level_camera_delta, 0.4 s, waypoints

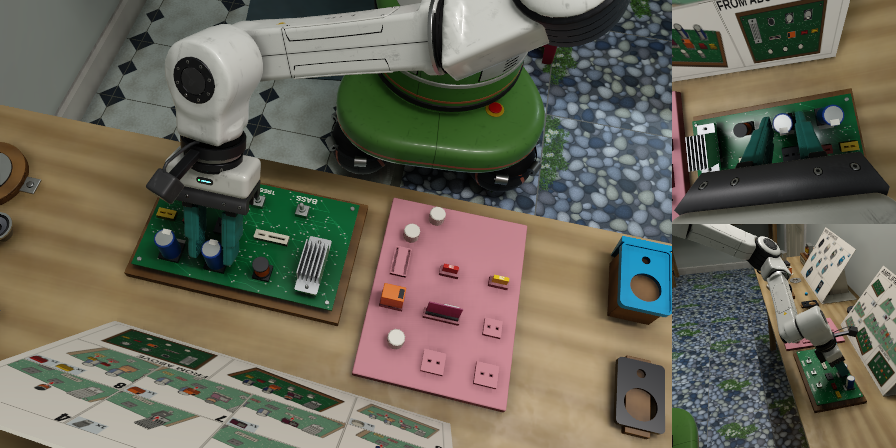R -152 662 316, -12 88 -46, -97 0 24, 33. Camera 1499, -1 89 46, 100 1 0

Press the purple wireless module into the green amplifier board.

R502470500500500500500
